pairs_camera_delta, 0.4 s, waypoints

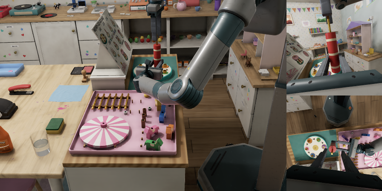R 68 -302 1502, 5 86 50, -33 49 -81, 60. L 77 -181 1586, 33 -49 81, 94 12 -31, 37. Base. Camera 1570, -5 -86 -50

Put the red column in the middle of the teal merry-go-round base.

R: position x=+2 y=+53 z=+37 rotation rx=+0.0 ry=+0.0 rz=+0.1 | L: position x=+0 y=+0 z=+0 grip=-10 | base forward=+0 left=+0 turn_left=+0.0
